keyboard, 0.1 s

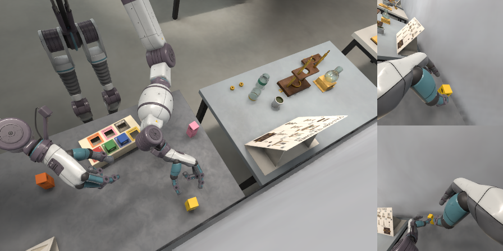R -123 692 208, 75 62 24, 43 -19 -88, 24, tips 22 27 153, 22 88 155, 8 55 93. L 146 924 215, 26 52 -81, -95 1 -30, 44, tips 21 -14 153, 22 -102 155, 9 -54 92. Base. Camera 1049, 13 88 46, 99 -15 0

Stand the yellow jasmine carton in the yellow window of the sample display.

R> x1
